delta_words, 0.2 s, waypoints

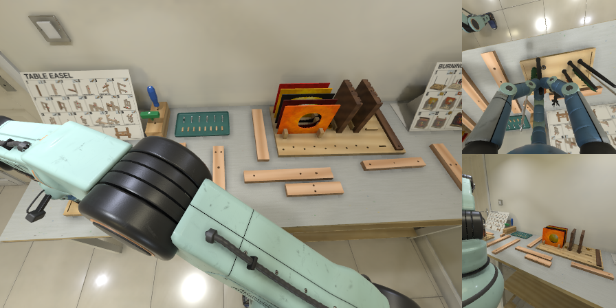R -399 534 208, 0 100 1, -79 -1 61, 0, tips 0 -5 145, 7 4 146, -9 5 146. Base. Camera 742, 0 84 55, 100 0 0

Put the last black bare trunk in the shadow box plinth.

R left 9 down 9 away 32 tipaway 0 open 5t499511493i479493487m521491486 B500500500
